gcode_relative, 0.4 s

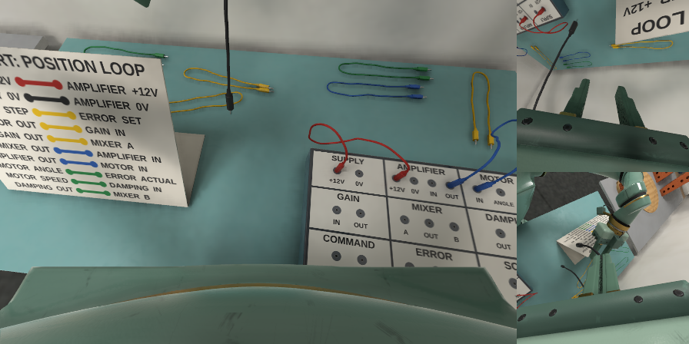R 407 35 573, -5 70 -71, 40 67 63, 2. L 464 143 356, 40 -50 -77, 67 73 -13, 40. Base. Head 0 66. Camera 179 0 499, 40 0 -91, 0 -100 0

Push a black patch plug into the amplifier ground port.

T1 G91 G1 X0.0 Y0.0 Z0.0 A0.0 B0.0 C0.0 S0.4
M100 (base) -10.1 -14.0 -0.6
